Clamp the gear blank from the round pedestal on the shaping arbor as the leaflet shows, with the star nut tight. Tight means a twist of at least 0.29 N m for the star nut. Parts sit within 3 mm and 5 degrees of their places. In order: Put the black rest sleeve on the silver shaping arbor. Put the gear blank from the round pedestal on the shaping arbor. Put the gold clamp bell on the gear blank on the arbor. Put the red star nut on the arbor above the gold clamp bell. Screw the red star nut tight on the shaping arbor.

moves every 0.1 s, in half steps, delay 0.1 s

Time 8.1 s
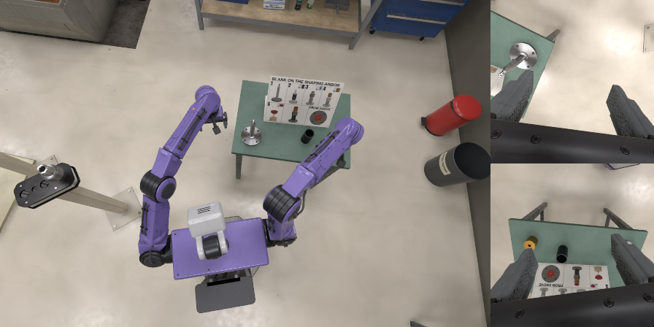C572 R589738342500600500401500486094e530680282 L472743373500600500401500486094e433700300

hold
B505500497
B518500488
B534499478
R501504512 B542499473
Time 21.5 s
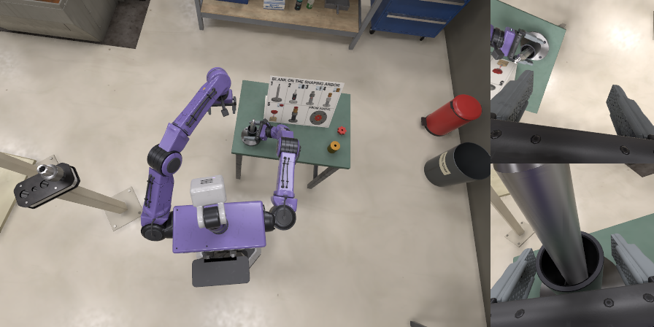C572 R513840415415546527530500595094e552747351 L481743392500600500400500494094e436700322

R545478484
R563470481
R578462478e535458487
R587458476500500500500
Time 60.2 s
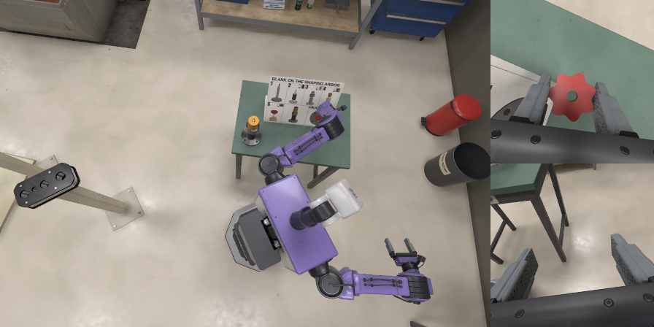C572 R706832258501546589600500499094e656739216 L638835426552585506512500401053e592727368

L358458500498490501500e457426509
L358458500498490501500e456432508
L360456499500490500500e453436507
L359456497500490500500e450438507
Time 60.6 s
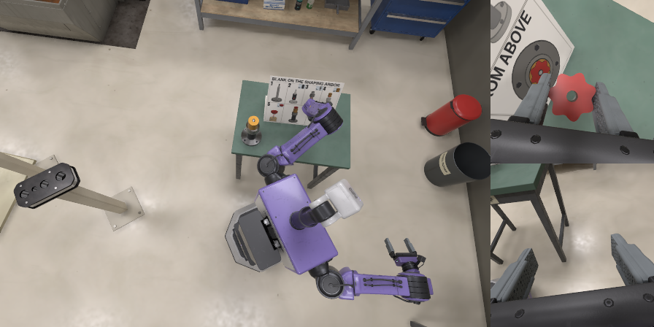C572 R706832258501546589600500499094e656739216 L617828427551585509517500401053e585715370

L359454494500490500500e450442507
L358454493498490501500e449446505
L360452491498490501500e451450504
L360452489498490501500e450454502
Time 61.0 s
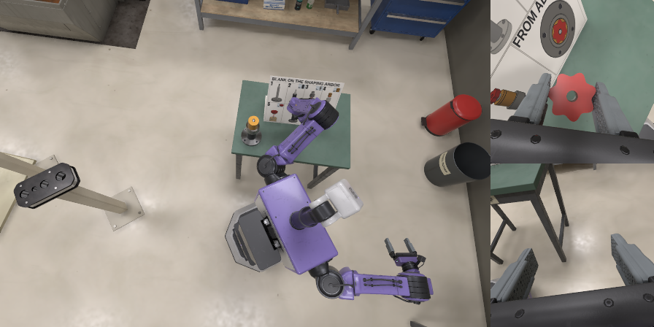C572 R706832258501546589600500499094e656739216 L595821426551585512522500403053e578706370

L362450487500490500500e450456499
L362448485500490500500e450460499
L362446485500490500500e450462497
L364446483498490501500e452466496
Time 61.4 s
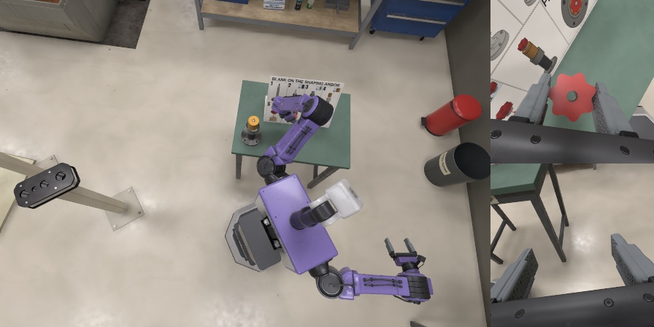C572 R706832258501546589600500499094e656739216 L573813424550585515528501404053e570699370

L365446482498490501500e455470496
L366444479498490501500e456472495
L367442478498490501500e458474496
L366442477500490500500e458476496
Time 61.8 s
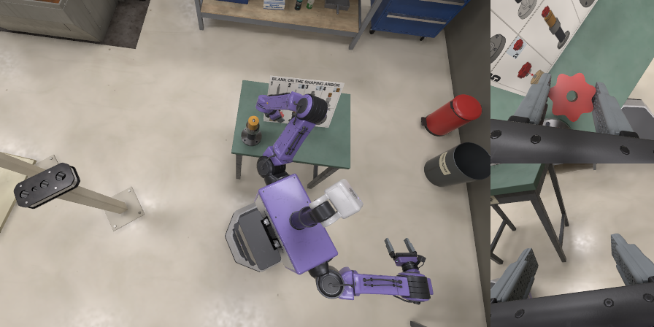C572 R706832258501546589600500499094e656739216 L552804421549586517533500406053e562695369

L367440474500488500500e457480499
L373444472500488500500
L383450472498488501500
L401464476498490501500
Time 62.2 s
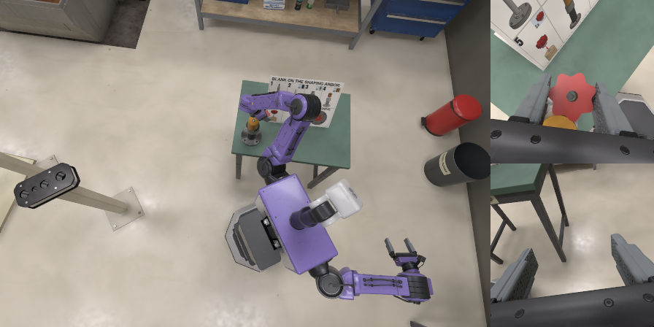C572 R706832258501546589600500499094e656739216 L532795417548585521539500408053e556691369

L424480481498490501500
L449492488
hold
hold
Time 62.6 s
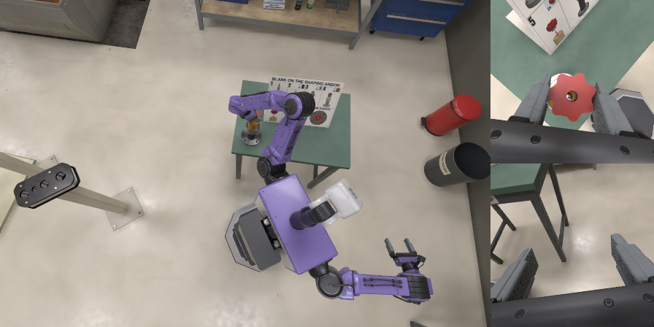C572 R706832258501546589600500499094e656739216 L523793415547585522543500410053e551690370

hold
hold
L497508500e503508508
L497516500e501510514
L497524500
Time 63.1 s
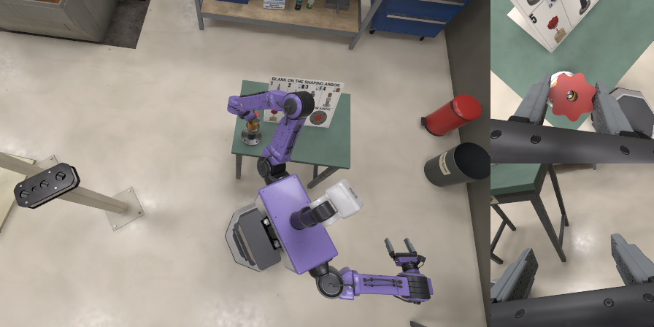C572 R706832258501546589600500499094e656739216 L522793414547586522543500410053e551691371

L498526501
L498524501501498502500
L499518498
L499514498
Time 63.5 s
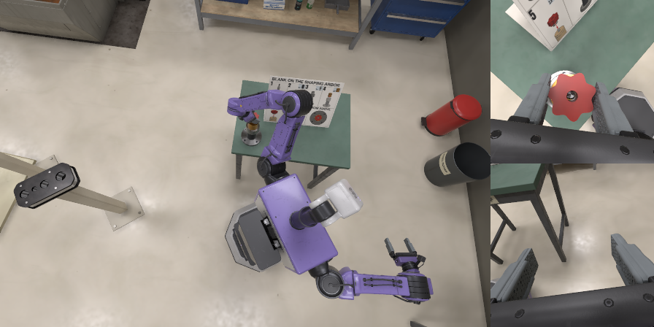C572 R706832258501546589600500499094e656739216 L522797415546586522543500410053e550693374

L499510498
L498510501500500500500
hold
hold
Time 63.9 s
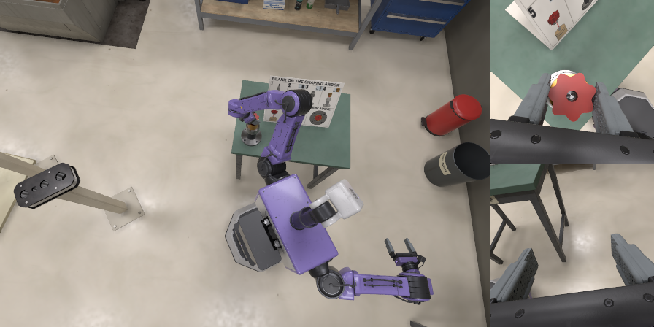C572 R706832258501546589600500499094e656739216 L522799414546586522543500410053e550693374

hold
hold
L496504501494486509515
L493506500487470519500
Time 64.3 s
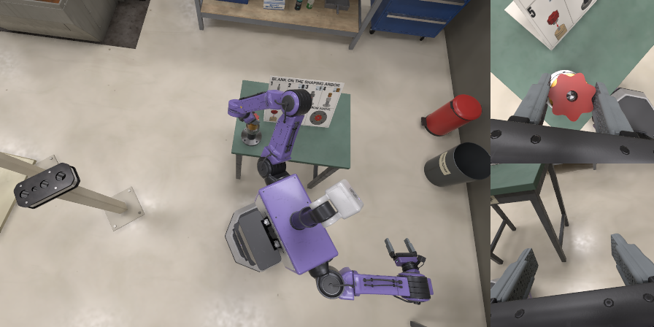C572 R706832258501546589600500499094e656739216 L522799414545586523544500410058e550693374

L491506502479442528500e594514469
L493504500475418531500e612522460
L494504499471400529500
L493504498469392525500e606540462
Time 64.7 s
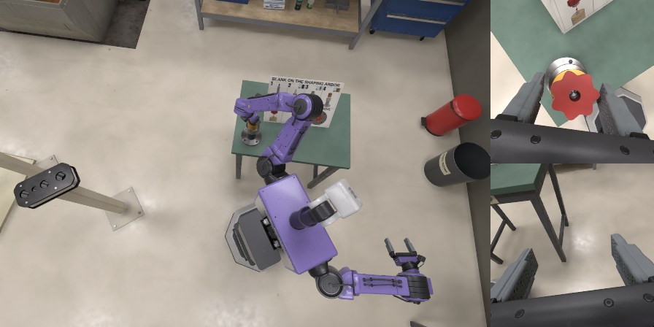C572 R706832258501546589600500499094e656739216 L521800415523594524574499433068e565696369

L492504496467390519500
L492504496463388514500e573552488
L495502496462388508500e549548506
L498500497464392504500
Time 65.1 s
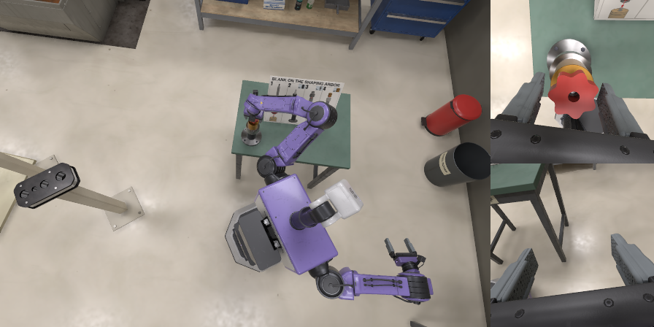C572 R706832258501546589600500499094e656739216 L520801414503599512599499488068e577703366

L499500496472422503500
L499500496484454502500
L499500498
hold
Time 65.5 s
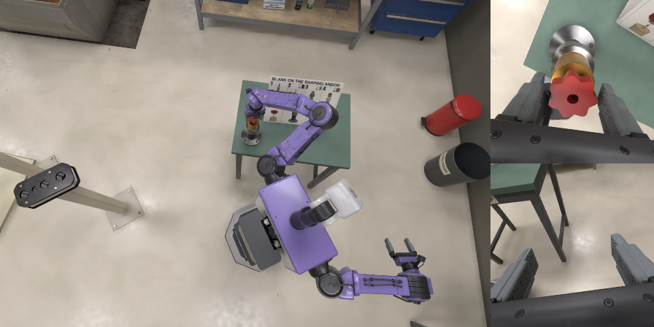C572 R706832258501546589600500499094e656739216 L520801414499600500598501522068e579706368

hold
L500500500
L500500500499508498460
L500500500499544498460e497498502
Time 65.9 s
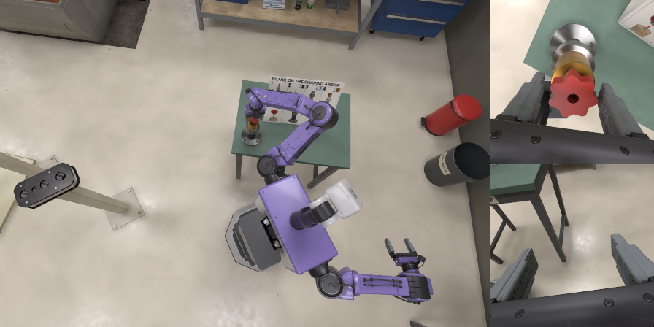C572 R706832258501546589600500499094e656739216 L520801414500600500598500522055e579706369

L500500500499588498460
L499500498500622500490e493490498
L499500498500638500490
L499500498497644500490e490488497
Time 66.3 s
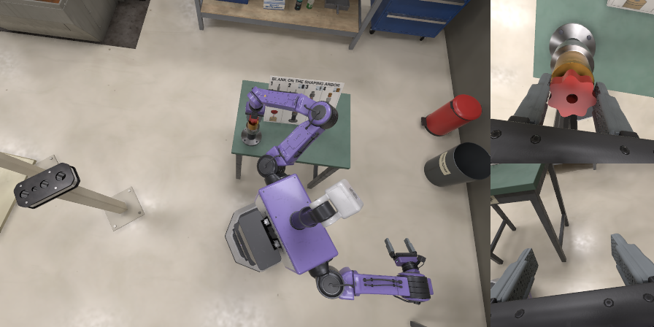C572 R706832258501546589600500499094e656739216 L520801414500600500595500468053e578705368

L499500498497646500500
L499500498497646500500e488486497
L499500498497646500500
L499500498497646500500e485484496
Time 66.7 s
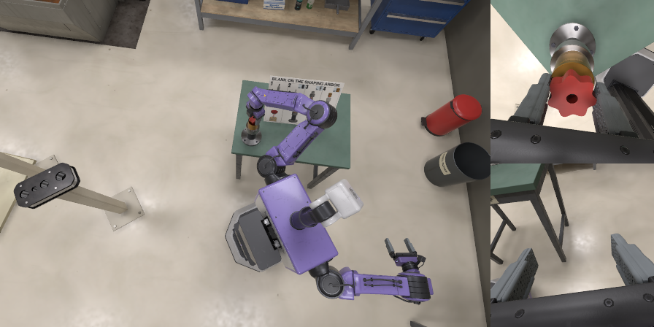C572 R706832258501546589600500499094e656739216 L520801413499600500544500410053e575702368

L499500498498648501500
L499500498498648501500
L497500500498648501500e476480495
L497500500497646502500
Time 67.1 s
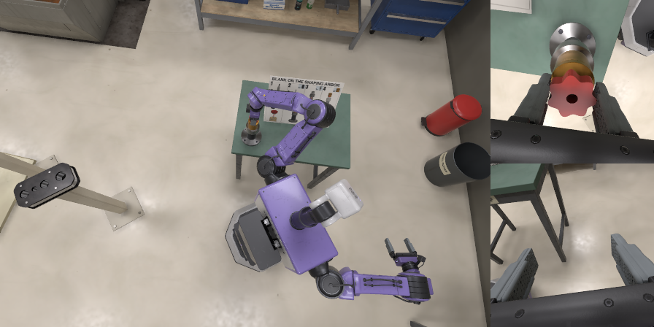C572 R706832258501546589600500499094e656739216 L520801413499600500466500406053e572698366

L497500500497646502500
L497500500497646502500e471476494
L497500500497648502500
L498500501497648502500e466476495
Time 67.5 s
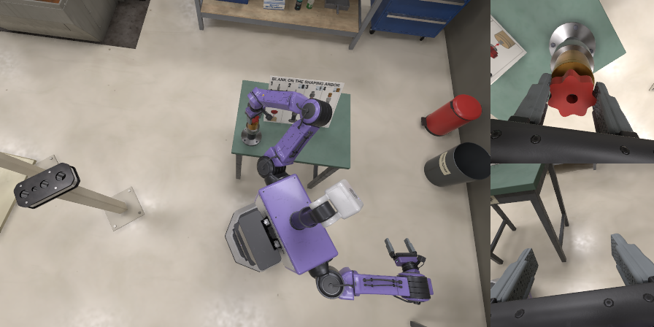C572 R706832258501546589600500499094e656739216 L520801413500600501409500459053e566694365

L498500501497648502500
L498500501498646504500
L498500501498646504500e455476489
L498500501500646503500
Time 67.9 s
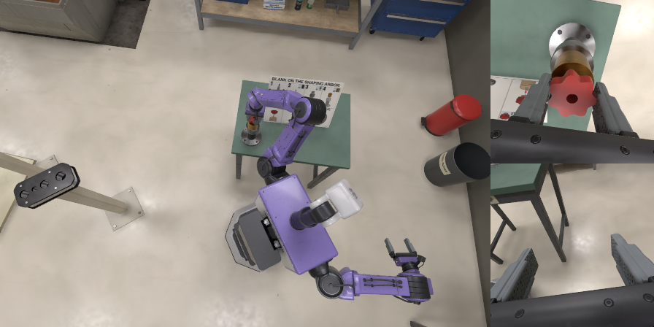C572 R706832258501546589600500499094e656739216 L520801413500600500407500537053e558690364

L500500500500648503500e455478489
L500500500500648503500e467484492
L500500500501640502500e485492496
L500500500501602502500
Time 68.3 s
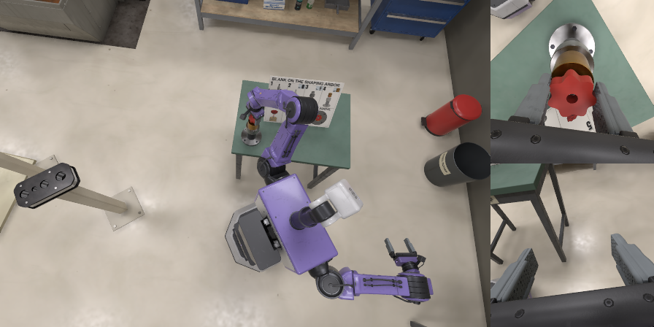C572 R706832258501546589600500499094e656739216 L520801413500600500462500592053e552687363

L500500500501558502500
hold
hold
hold
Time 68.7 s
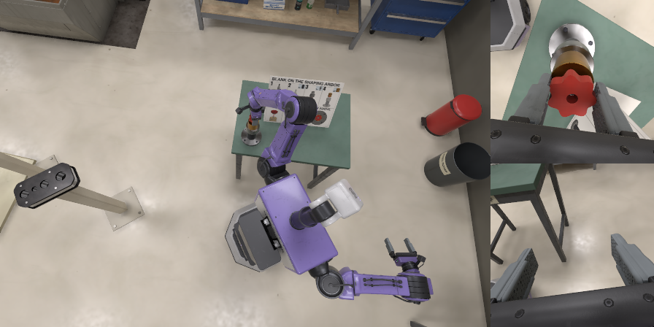C572 R706832258501546589600500499094e656739216 L520801413500600500486500599053e552687363

hold
L500500500501456502515e527512503
L500500500501408502512
L500500500501370502500
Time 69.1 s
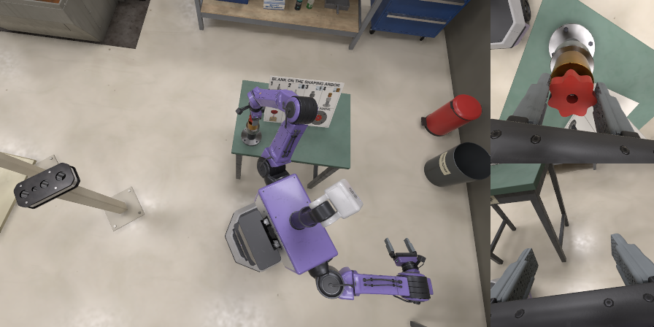C572 R706832258501546589600500499094e656739216 L520801413499600500469499595065e554688363

L502500499500356500500e560530511
L500500500502350499500
L500500500502350499500e554532513
L500500500502348499500
